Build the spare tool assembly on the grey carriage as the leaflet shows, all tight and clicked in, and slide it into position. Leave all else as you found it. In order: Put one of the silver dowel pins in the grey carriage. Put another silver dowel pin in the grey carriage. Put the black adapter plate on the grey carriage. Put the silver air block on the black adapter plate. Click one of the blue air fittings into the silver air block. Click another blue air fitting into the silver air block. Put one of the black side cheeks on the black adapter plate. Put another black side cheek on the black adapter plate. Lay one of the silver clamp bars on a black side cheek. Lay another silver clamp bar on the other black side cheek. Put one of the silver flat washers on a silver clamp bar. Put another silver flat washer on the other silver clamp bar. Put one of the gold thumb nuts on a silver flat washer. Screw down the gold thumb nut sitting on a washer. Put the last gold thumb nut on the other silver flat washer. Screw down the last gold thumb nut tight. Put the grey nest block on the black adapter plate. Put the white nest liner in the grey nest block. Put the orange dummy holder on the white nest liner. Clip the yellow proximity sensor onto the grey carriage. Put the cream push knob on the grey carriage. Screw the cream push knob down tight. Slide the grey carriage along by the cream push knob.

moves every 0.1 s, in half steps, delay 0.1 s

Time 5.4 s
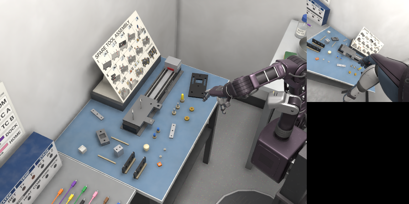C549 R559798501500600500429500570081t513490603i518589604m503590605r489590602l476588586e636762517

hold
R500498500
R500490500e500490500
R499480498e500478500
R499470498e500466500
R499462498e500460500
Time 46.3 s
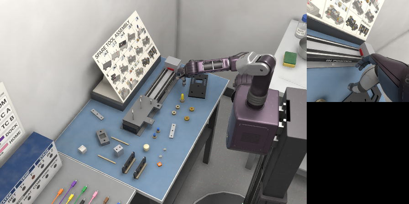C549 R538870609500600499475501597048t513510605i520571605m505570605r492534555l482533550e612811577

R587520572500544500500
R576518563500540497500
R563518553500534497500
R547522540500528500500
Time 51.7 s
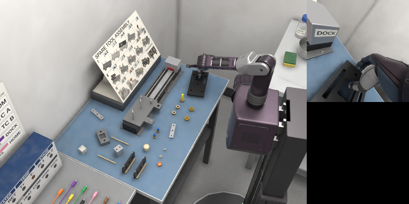C549 R561878629500600499519501598036t513514605i519563605m504562605r492533549l482534544e615813575

R499494498r499501499l500501499
hold
hold
R488492487496490501500
R477486475496480501500t503544480r500501499
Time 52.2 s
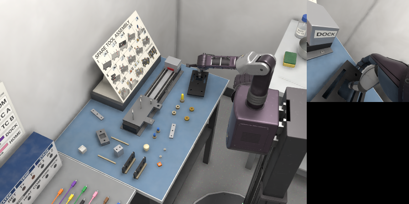C549 R560877628500600499517501599036t513514605i519563605m504562605r491534548l482535543e615812575

R469480468498472501500
R465478466498470501500
R465480466498468501500
R464480464496468501500
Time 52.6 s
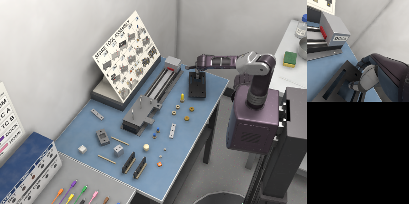C549 R554874622500600499496501600036t513514605i519563605m504562605r491535547l482535543e617810576

R464480464496470501500
R464480464498470501500
R465480466498470501500e497482510
R465480466497468500500e495480511
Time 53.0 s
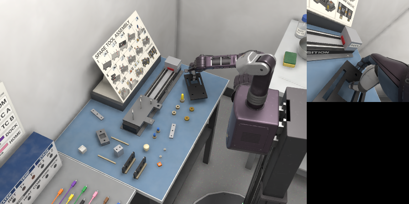C549 R547870616500600498475502597036t512514605i519563605m504562605r491535547l482535543e617807577

R465480466497468500500t503544480r500501500e494476512
R466480463497470500500e494476512
R464480464497470500500
R464480464497468500500
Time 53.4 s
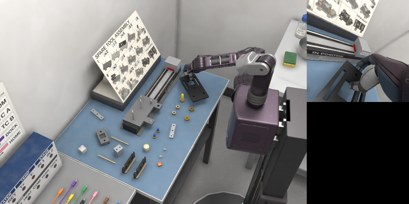C549 R541867610500600498457502590036t511514605i519563605m504562605r492536547l482535543e615803579

R464480464497468500500
R465480466497470500500
R465478466497470500500
R464478464497470500500
